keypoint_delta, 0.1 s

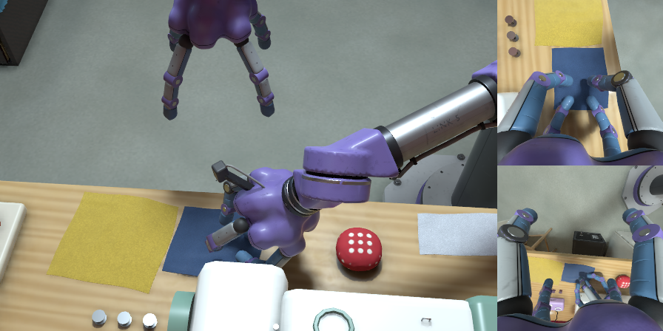R -73 705 713, 0 100 0, 72 0 -70, 195, tips 0 -110 179, 109 0 179, 0 109 179, -109 0 179. L -49 841 478, -53 84 14, -40 -39 83, 45, tips 0 32 179, 32 0 179, 0 -32 179, -32 0 179. Camera 1639, -3 80 59, 100 3 0

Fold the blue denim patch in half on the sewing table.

R500500500 L500505500497497502501501495t500501500m500500500r500500500
